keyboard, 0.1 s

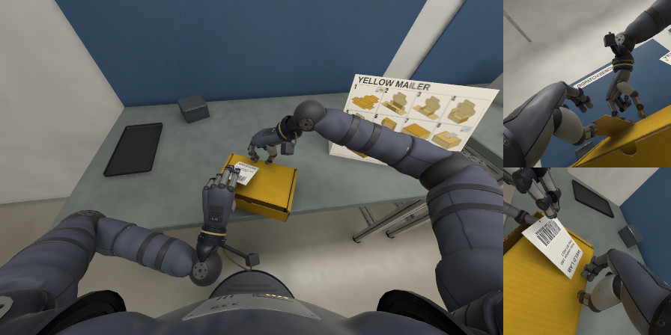R 35 430 377, 0 100 1, -91 -1 41, 24, tips 14 28 123, 23 67 125, 6 67 125, -10 40 66, -21 39 60. L -48 386 270, 17 28 94, -6 96 -28, 28, tips 13 -26 124, 24 -69 125, 6 -69 125, -10 -41 66, -21 -39 60. Base. Head 0 52. Camera 522, 0 78 62, 100 0 0

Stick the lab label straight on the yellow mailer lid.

R> z6 thumb 1 -1 1 L> a22 r2 w8 z7 thumb 0 4 0 index 0 -3 0 middle 0 -3 0
